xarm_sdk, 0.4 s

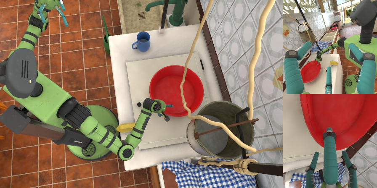R 436 -506 141, 39 -31 -87, 91 25 32, 84. L 345 61 680, -49 -87 -7, -86 47 22, 102. Camera 100 -553 1379, 25 18 -95, 59 -81 0
right.set_servo_cartesian([435.8, -506.4, 141.0, 159.6, 22.5, 97.0])
right.set_gripper_position(700)
left.set_servo_cartesian([344.6, 61.4, 679.7, 107.5, -76.8, -46.6])
left.set_gripper_position(850)

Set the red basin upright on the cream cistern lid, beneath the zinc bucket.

right.set_servo_cartesian([440.4, -515.8, 120.2, 159.3, 22.6, 96.7])
left.set_servo_cartesian([344.5, 61.4, 679.7, 107.4, -76.8, -46.6])
